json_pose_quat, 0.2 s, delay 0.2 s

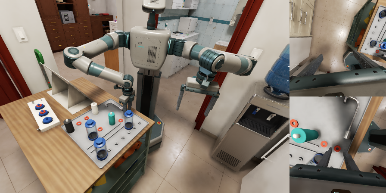R 448 -42 46, 0 -1 -100, -97 23 0, 49. L 587 347 297, 0 0 -100, 0 -100 0, 128. Base. Camera 1125 201 727, -79 -15 -60, -24 97 8
{"right": {"position": [0.448, -0.042, 0.046], "rotation": [0.003, 0.622, -0.783, 0.002], "gripper": 0.049}, "left": {"position": [0.587, 0.347, 0.297], "rotation": [0.001, 1.000, 0.000, -0.001], "gripper": 0.128}, "base": [0.000, 0.000, 0.000]}

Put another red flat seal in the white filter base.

{"right": {"position": [0.449, -0.043, 0.046], "rotation": [0.003, 0.622, -0.783, 0.001], "gripper": 0.046}, "left": {"rotation": [0.000, 1.000, 0.000, -0.001]}}
